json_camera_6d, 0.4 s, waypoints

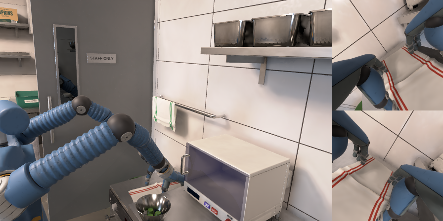R 50 519 1370, -5 97 23, 86 -7 50, 143, tips 26 -9 198, 37 159 200, 7 160 199, -22 161 193. L -47 470 1550, -5 97 23, -92 4 -38, 143, tips 27 9 198, 37 -159 200, 7 -160 199, -22 -161 194. Camera 859, 4 -97 -23
{"right": {"position": [0.050, 0.519, 1.370], "rotation": [-0.505, -0.225, 0.833, 0.861, -0.072, 0.503], "gripper": 0.143, "thumb": [0.026, -0.009, 0.198], "index": [0.037, 0.159, 0.200], "middle": [0.007, 0.160, 0.199], "ring": [-0.022, 0.161, 0.193]}, "left": {"position": [-0.047, 0.470, 1.550], "rotation": [0.382, 0.231, -0.895, -0.923, 0.044, -0.383], "gripper": 0.143, "thumb": [0.027, 0.009, 0.198], "index": [0.037, -0.159, 0.200], "middle": [0.007, -0.160, 0.199], "ring": [-0.022, -0.161, 0.194]}}

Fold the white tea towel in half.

{"right": {"position": [0.050, 0.519, 1.370], "rotation": [-0.506, -0.224, 0.833, 0.861, -0.073, 0.503], "gripper": 0.108, "thumb": [0.027, 0.008, 0.198], "index": [0.037, 0.140, 0.200], "middle": [0.007, 0.140, 0.199], "ring": [-0.022, 0.144, 0.193]}, "left": {"position": [-0.047, 0.470, 1.550], "rotation": [0.382, 0.231, -0.895, -0.923, 0.044, -0.383], "gripper": 0.106, "thumb": [0.027, -0.009, 0.198], "index": [0.037, -0.140, 0.200], "middle": [0.007, -0.140, 0.199], "ring": [-0.022, -0.143, 0.194]}}
